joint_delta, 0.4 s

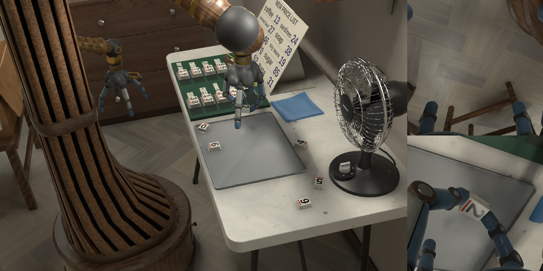R joints 64 66 -129 112 50 -68 106, 474 -265 817, 0 0 -100, 75 -66 0, 31, tips 0 -25 178, 119 0 176, 0 25 178, -116 0 177. L joints -1 -30 23 89 13 -62 65, 199 419 567, 0 0 -100, 0 -100 0, 195, tips 0 110 179, 110 0 179, 0 -110 179, -110 0 179. Torso joints 508. Base. Camera -242 -1572 1774, 31 75 -58, 90 -44 -8

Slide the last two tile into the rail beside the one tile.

R366487556404546514390485t500512494i500500500m501480489r500500500 L500499500501501500499500 B500500500
